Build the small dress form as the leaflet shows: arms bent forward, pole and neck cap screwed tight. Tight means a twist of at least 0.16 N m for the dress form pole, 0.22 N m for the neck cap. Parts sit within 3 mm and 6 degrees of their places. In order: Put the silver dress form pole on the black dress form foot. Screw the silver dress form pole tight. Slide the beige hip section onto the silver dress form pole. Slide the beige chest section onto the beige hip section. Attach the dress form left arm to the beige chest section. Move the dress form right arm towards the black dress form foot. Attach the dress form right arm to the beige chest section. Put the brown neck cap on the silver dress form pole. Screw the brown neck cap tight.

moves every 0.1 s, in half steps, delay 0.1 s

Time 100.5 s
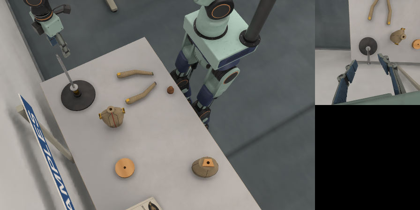C564 R402735426500600500572500431070e487653448

hold
R517502492498502501540
R535504482498506504540
R554504469497508505540
R568506457496510508540
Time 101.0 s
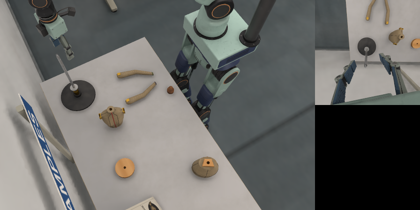C564 R407736423498600499570501429085e490649447

R581510447495512509533
R590510443493512511500
R594512444493512511500
R594514447493514511500
R591516444493514511500
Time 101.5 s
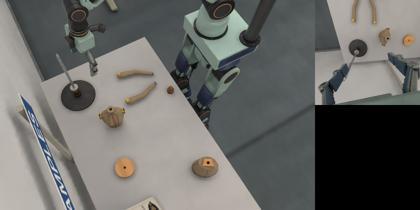C564 R430739409487599494562503421125e509633445

R587516442495514509500
R587514445493514508500
R587512448492512509500
R589510448493512511500
R591512444495512509500
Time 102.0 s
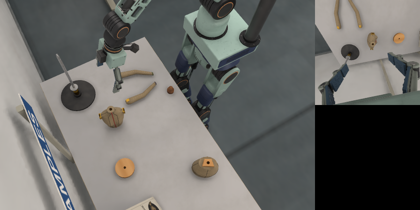C564 R454742394476597490551504414125e527624442

R591514441495514509500
R591514441493514511500
R594518444493514511500
R591522450493514511500
R589526451493514511500
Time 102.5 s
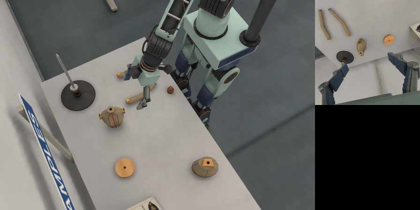C564 R479747379464593489539504408125e541621438

R589528448493514511500
R588528447495512509500
R588530444495512509500
R588534444496514511500
R588536444494514512500
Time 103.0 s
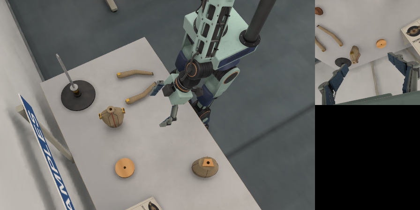C564 R503754365454588489527503404125e552624427

R588542449494512512500
R587544452496510511500
R585546452496510511500
R582550452495510509500
R579554454498510510500
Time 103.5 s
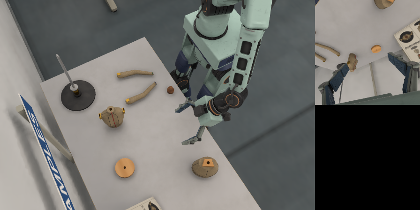C564 R526766351443582492516502401125e566635408

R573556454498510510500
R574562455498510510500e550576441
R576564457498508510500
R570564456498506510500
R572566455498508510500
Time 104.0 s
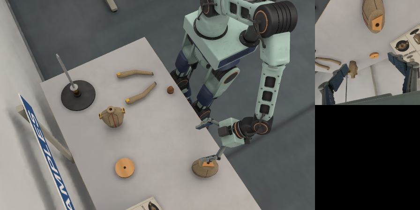C564 R547782339434575497506501400125e581654391

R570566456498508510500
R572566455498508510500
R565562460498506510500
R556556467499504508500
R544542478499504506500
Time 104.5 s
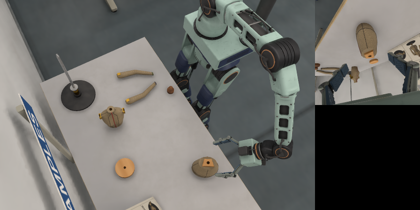C564 R565799328427569502498501400125e594683381

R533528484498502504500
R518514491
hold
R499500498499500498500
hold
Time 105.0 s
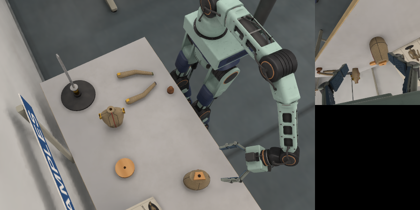C564 R571805325425566503496500400125e598697380

hold
R497504490500498500490
R494510479500496500500
R489516470500496500500
R487518462500494500500
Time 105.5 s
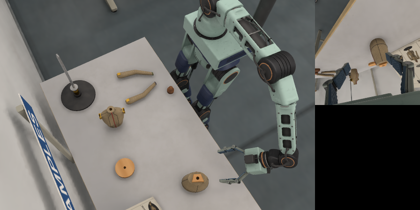C564 R570806322426567502497500400115e597699380

R483522454500492500500
R479526452499492498500
R468534464
R457538478
R448540490498498501500
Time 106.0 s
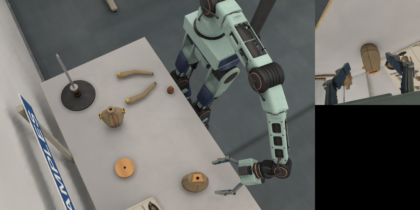C564 R564813311426567499502500400115e593711377

R451540496
R449540500500498500500
R450538499
R455536498
R459532497
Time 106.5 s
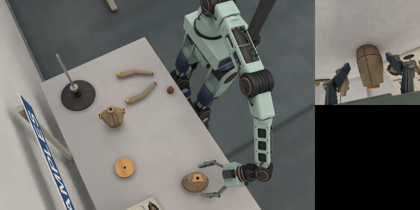C564 R550824310426567498503500400115e587718376

R469524497
R476516499
R489508499
hold
hold
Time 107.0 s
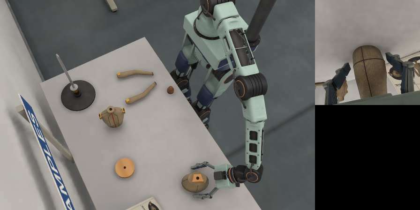C564 R544829310426567498503500400115e583723375

hold
R500500500500500500460
R500500500500500500460
R500500500500500500460
R500500500500500500466
hold
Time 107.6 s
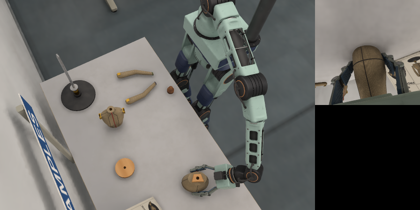C564 R544829310426567498503500400085e583723375

hold
hold
hold
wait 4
R498484501
R497464503
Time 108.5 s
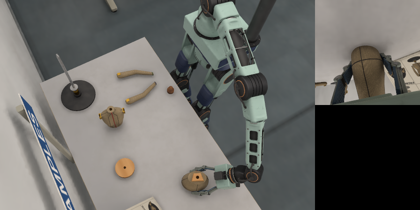C564 R544828310426567498503500400082e583723375

R499438498e499430493
R500420497
R496408501500502500500
R488404510500504500500
R477406519500508500500
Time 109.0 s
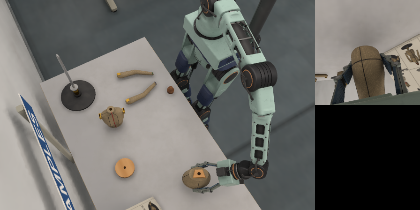C564 R543809310426567497503499400082e584704374

R468414524501512502500
R457420530501516502500
R446424536501518502500
R437426540501518502500
R433428541503518500500e457438514
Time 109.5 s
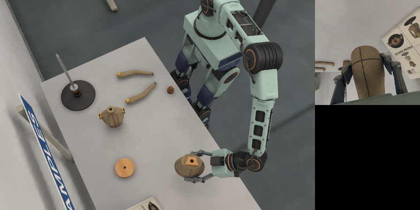C564 R532787318426567506491499400082e579681377

R433430544502520499500e454438517
R436434544500520500500e460446517
R437434546501520502500
R438438548501520502500
R434438546501520502500
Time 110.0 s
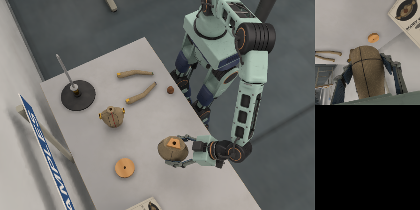C564 R514769330429567519474500403082e569664382

R430438547501522502500
R428440548500522500500
R428444548500520500500
R428444548501520502500
R428442548501520502500
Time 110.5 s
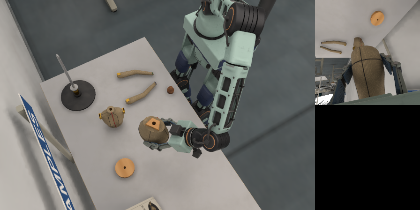C564 R495753343433567532456499410082e559654388

R429444549500520500500
R432448553500520500500
R432456553501520502500
R429460552501520502500
R426462552500520500500
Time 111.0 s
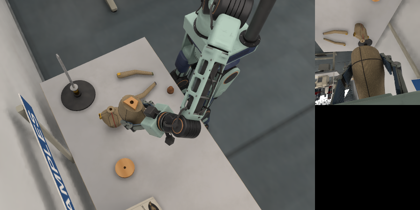C564 R476740357441567544440500420082e550647394

R423460554500520500500
R420462557501520502500
R419466555501518502500
R420472554500518500500
R420478554500518500500
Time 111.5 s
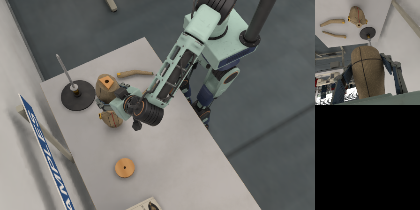C564 R454730372450567555426500432082e539646397

R420486557501516502500
R420492560501516502500
R420496560500516503500
R419498558498516501500
R419498558500514500500
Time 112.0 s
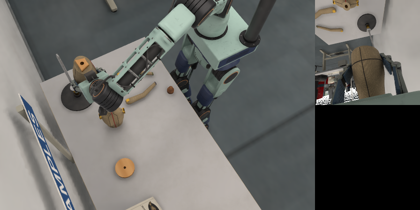C564 R433727388459567562416500445082e525651399

R418498561500514500500
R422500563500514503500e434532517
R426504565500514503500
R425504566501514502500
R423504567500514500500
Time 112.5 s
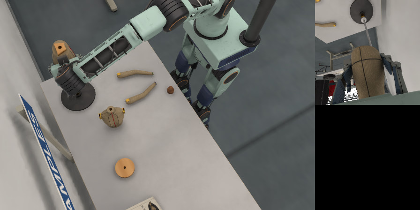C564 R412728405469567567409500458082e508660403

R436510564500510500500
R454514561501506502500
R472516548
R483516537
R492510522
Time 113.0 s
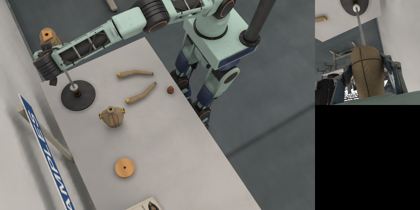C564 R398731420474567570406500465082e495669409

hold
hold
R502498499500502500500
hold
hold
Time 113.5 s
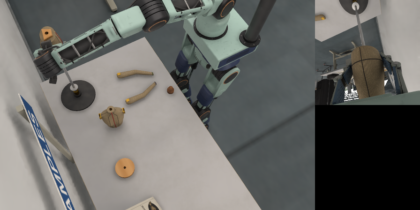C564 R397732422474567570406500465082e494669409

hold
R499500498
R499502498
R500506497
R499506496
R499506496
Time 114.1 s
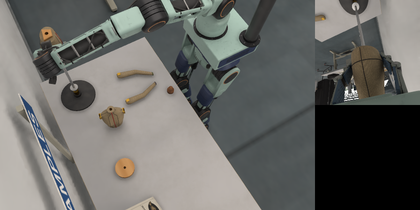C564 R397733422474567570406500465082e494670409

R499506496
R500506497
hold
hold
R500500500
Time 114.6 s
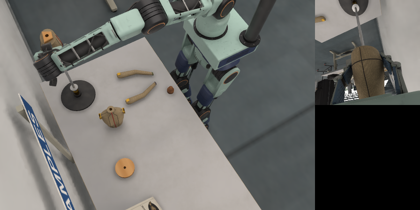C564 R397734421474567570406500465082e493671409

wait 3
R500502500
R498504501
R498506501
R500506500
R502506499
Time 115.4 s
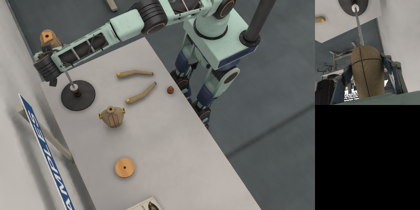C564 R397736421474567570406500465082e493672409

R502506499
R500508500
R500508500
R500506500
R500504500
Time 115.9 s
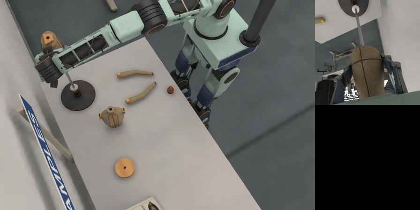C564 R397738421474567570406500465082e493673408

R500506500
R500506500
R502506499
R502506499
R501506502
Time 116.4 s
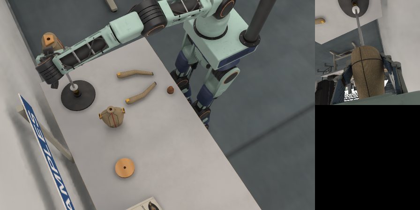C564 R397740421474567570406500465082e493673408

R501504502
R500504500
R500506500
R500508500
R500506500
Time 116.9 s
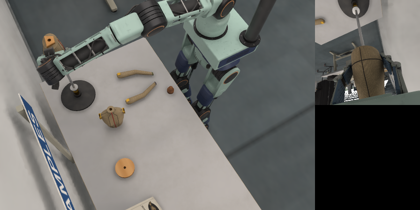C564 R397741421474567570406500465082e493674408

R500504500
R500504500
R500506500
R500506500
R500508500
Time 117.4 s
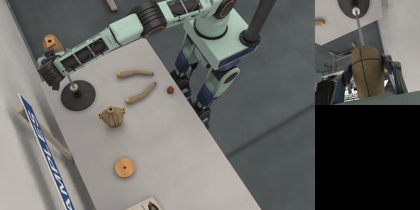C564 R397743421474567570406500465082e492675408

R499508498
R499508498
R500506500
R502506499
R502506499
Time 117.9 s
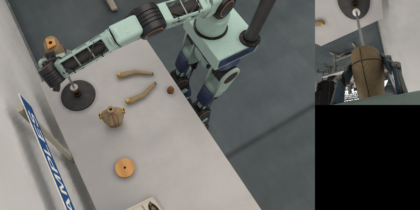C564 R397745421474567570406500465082e492676408

R500506500
R500508500
R500506500
R500504500
R500504500
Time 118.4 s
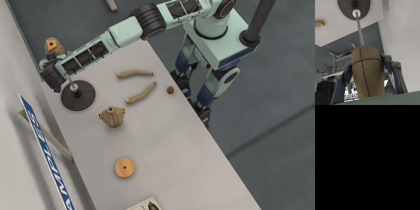C564 R397747421474567570406500465082e492676407

R500506500
R502508499
R502508499
R500508500
R498506501
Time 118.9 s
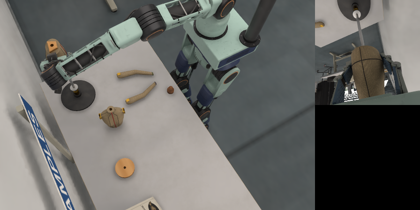C564 R397749421474567570406500465082e492677407

hold
R500500500
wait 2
R500502500
R500506500
R500510500
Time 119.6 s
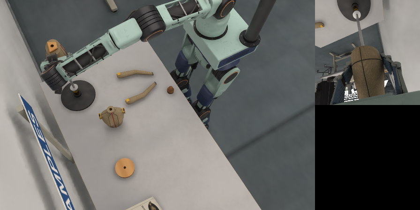C564 R397750421474567570406500465082e492678407

R500510500
R500510500
R501510502
R501510502
R501510502
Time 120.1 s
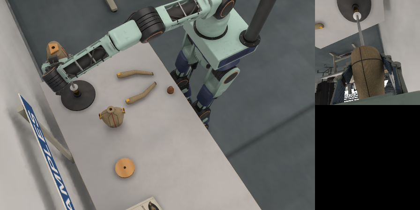C564 R397753421474567570406500465082e491679407

R501510502
R501512502
R501512502
R503512500
R503510500
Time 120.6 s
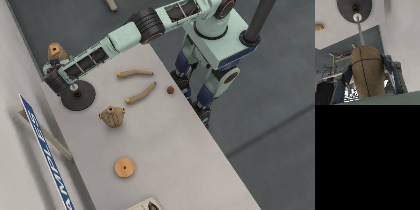C564 R397756421474567570406500465082e491680406

R501510502
R500512500
R500514500
R500512500
R500510500
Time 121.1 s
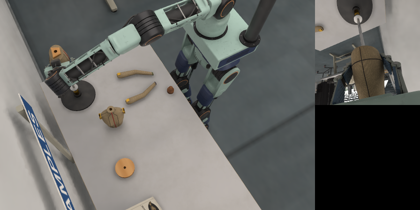C564 R397760421474567570406500465082e491682406

R500510500
R500510500
R500510500
R500510500
R500512500
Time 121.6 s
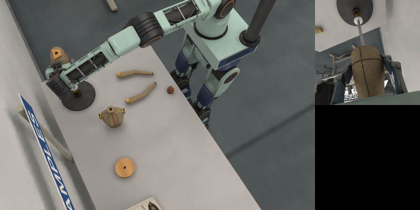C564 R397763421474567570406500465082e490684406

R500512500
R500510500
R501510502
R501510502
R500512500
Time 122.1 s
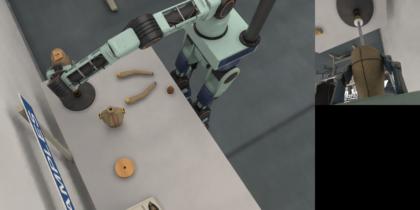C564 R397766421474567570406500465082e490686405

R500512500
R500512500
R500510500
R500510500
R500512500
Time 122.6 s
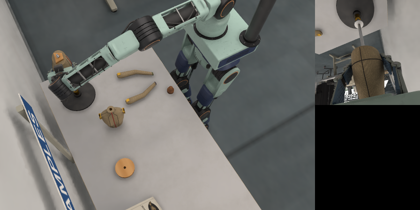C564 R397769421474567570406500465082e489688405

R500512500
R500510500
R500508500
R501510502
R501512502
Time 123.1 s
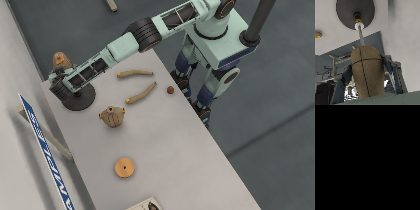C564 R397772421474567570406500465082e489690405

R503512500
R501512502
R500512500
R500512500
R499512498
